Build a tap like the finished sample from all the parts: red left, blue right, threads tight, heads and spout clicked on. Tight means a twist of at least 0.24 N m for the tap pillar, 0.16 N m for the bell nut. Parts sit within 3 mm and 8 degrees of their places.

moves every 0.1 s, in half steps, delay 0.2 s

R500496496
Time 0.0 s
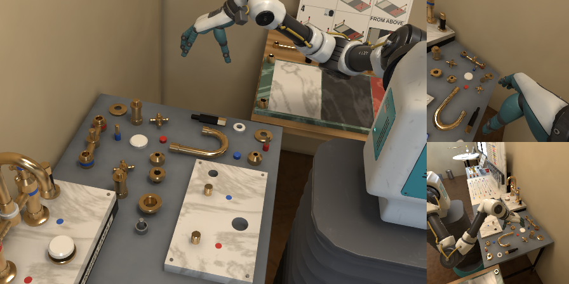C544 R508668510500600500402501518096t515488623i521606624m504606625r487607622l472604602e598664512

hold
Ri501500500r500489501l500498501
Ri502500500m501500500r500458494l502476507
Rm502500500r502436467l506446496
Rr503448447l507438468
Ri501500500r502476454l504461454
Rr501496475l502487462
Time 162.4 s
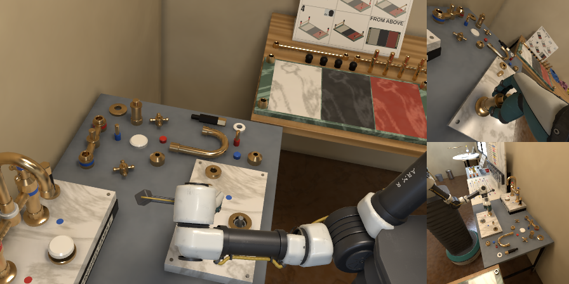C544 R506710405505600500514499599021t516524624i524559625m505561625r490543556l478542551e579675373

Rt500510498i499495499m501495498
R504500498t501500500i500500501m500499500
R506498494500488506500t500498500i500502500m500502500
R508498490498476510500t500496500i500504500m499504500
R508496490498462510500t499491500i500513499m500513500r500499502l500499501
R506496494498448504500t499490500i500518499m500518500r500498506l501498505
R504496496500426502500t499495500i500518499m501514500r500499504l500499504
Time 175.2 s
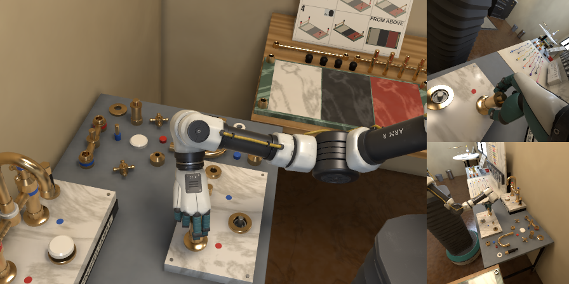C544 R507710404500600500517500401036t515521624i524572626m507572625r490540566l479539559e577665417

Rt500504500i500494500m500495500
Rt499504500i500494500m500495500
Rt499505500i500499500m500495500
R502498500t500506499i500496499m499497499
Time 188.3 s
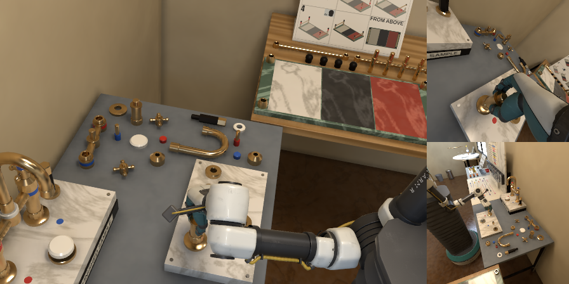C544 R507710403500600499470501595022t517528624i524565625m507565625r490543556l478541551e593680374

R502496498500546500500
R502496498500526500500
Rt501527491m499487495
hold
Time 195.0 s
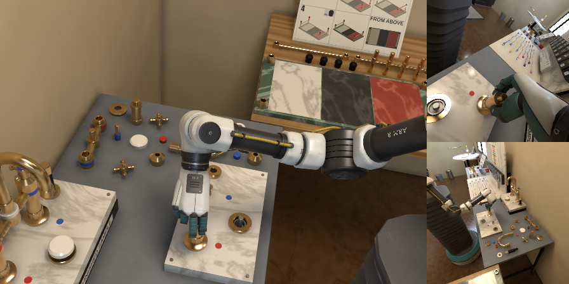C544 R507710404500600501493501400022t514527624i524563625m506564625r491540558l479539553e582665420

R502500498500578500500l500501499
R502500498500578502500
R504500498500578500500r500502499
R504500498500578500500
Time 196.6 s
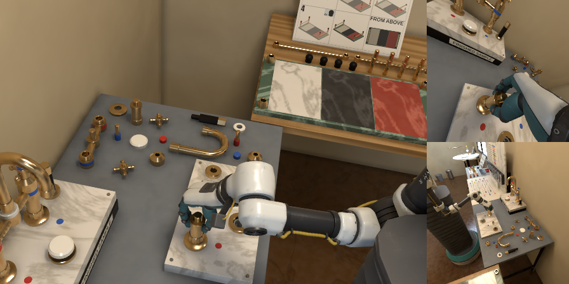C544 R507710403500600499414500551022t515528624i524564625m507565625r490543556l478542551e606681387

R502498496502580498500
R502498496502578498500
R502498496500578498500
R502498496500578498500
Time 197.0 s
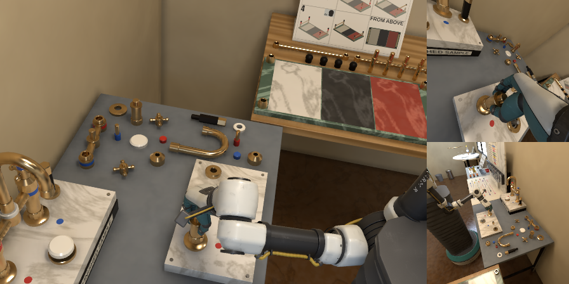C544 R507710403500600500458500591022t515528624i524564625m507564625r490543556l478542551e597680376

R502498496500572498500
R502498496500556498500
R502498496500536500500
R504498496500518500500
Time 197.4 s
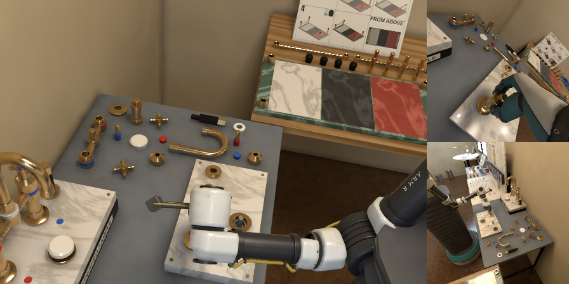C544 R507711404500600500501500600022t515528624i524564625m507564625r490543556l478542551e586677372

hold
hold
hold
hold
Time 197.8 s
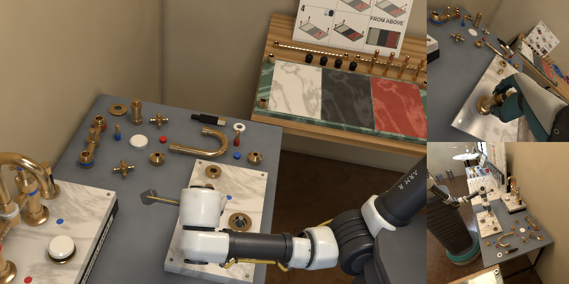C544 R507711404499600500518500598022t516528624i524564625m507564625r490543556l478542551e582676372

R502498496t502514497i499493498m499492498
Rt500499500i500499500m500499500
Rt500498500i500502500m500502500
Rt500496500i500504500m500504500
Rt500491499i500510499m500510499r500499502l500499501
Rt500488500i500515499m500514499r500500504l501497503
Rt500492500i499511500m500510500r500499503l500499504
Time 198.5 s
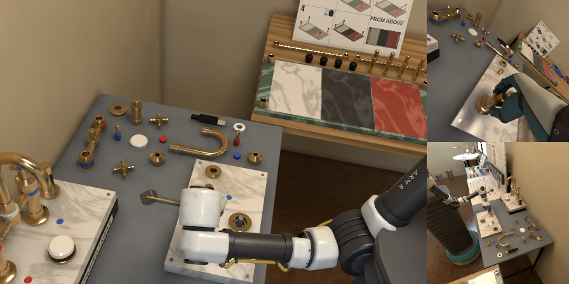C544 R507711403500600500518500598029t516524624i524568626m507568626r490543556l478542551e582676372

Ri499504500m500504500r500498506l500499503
Ri500499500r500498505l500501504
Rr500500504l501499505
R500496498500494500500r500500502
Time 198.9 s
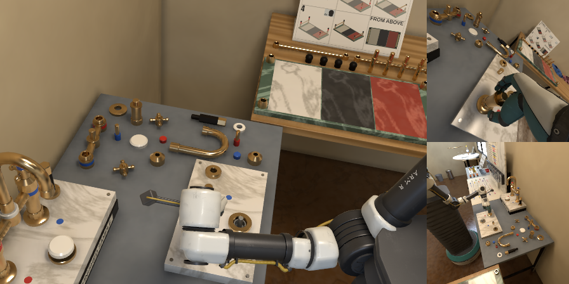C544 R507711403500600500518500598049t515515624i523579625m507579625r490541561l478540555e582676372

R500496498500482500500r500500502
R502496498500468500500
R504496498500456500500
R504498498500438500500
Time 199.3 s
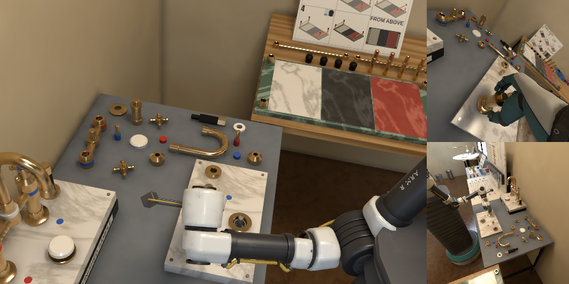C544 R507711403500600500510500599049t515515624i524579625m507579625r490541565l479539559e583676372

R502498498500414500500
R502496498500398500500
R502496500500392502500
R502496502500390502500
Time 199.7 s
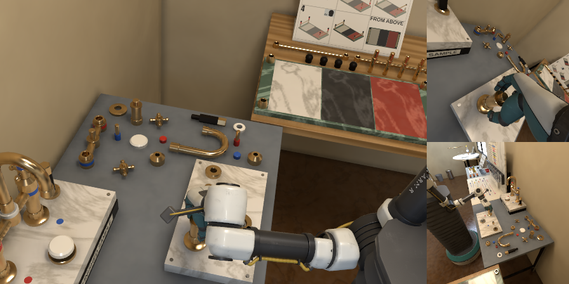C544 R507711403501600499472501596049t515515624i524579625m507579625r490541566l479539559e592679373

R500498500500390502500
R500496498500388502500
R500496498498390500500
R500496498498390500500
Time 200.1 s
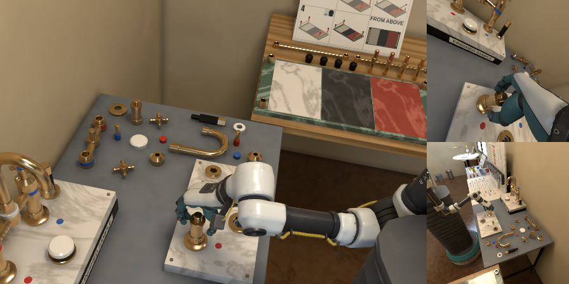C544 R507711403501600500410501543049t515515624i524579625m507579625r490541566l479539559e606681387

R498496498498390500500
R500496498498390500500
R500496498498390500500
R500496498498390500500
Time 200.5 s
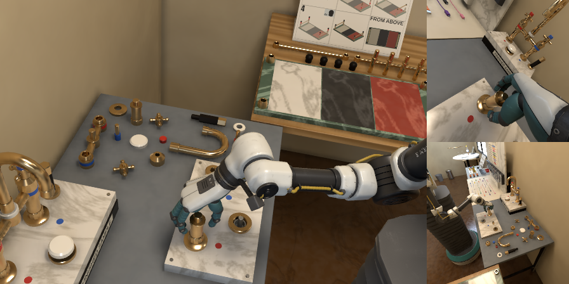C544 R508711403501600501405501469049t515515624i524579625m507579625r490541566l479539559e609675413

R500494498498392500500
R500494498498392498500
R500496500498390498500
R500496498498400498500
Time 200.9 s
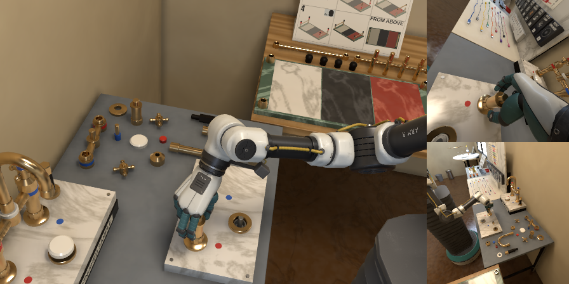C544 R508711404500600502443501418049t515515624i524579625m507579625r490541566l479539559e598667426

R500494498498420498500
R502494498498448498500
R502494498500474498500
hold
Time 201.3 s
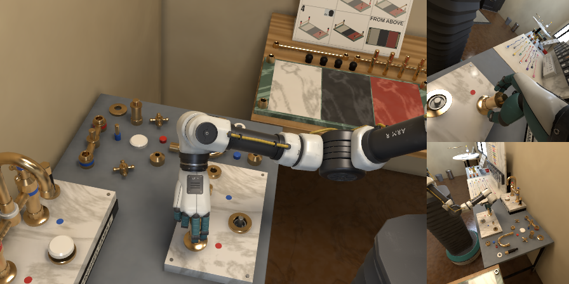C544 R507711404499600500511500401049t515515624i524579625m507579625r490541566l479539559e581665419

hold
hold
Rt500505500i500495500m500495500
hold
Rm500495500
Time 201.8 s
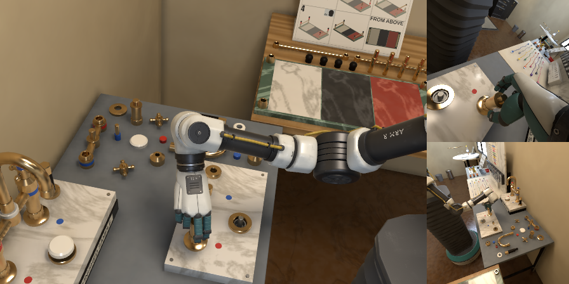C544 R507710404500600500518500402049t515515624i524579625m507579625r490541566l479539559e577665416

Rt499504500i500496500m500495500
Rt499504500i500496500m500495500
Ri500496500m500495500
Rt500504500i500496500m500495500
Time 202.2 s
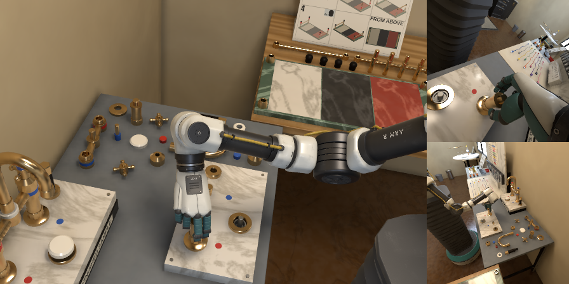C544 R507710404500600500517500402038t515520624i524573625m507573625r490541566l479539559e577665416

Rt500504500i500496500m500495500
Rt500504500i500496500m500495500
Rt500499500i500496500m500495500
Ri500496500m499500500
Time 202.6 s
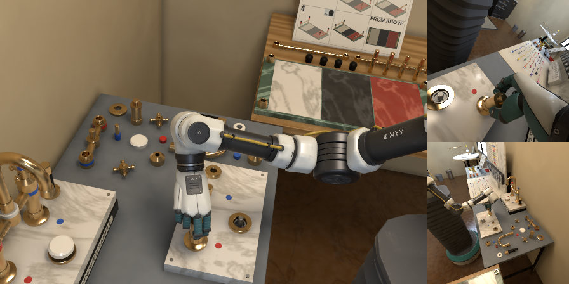C544 R507710404500600500517500402029t515524624i524568625m507566625r490541566l479539559e577665416

Ri500496501
Ri500496500
Rt500502500i499500500m500499500
Rt501510498i499496498m500495498r500500499l500500499
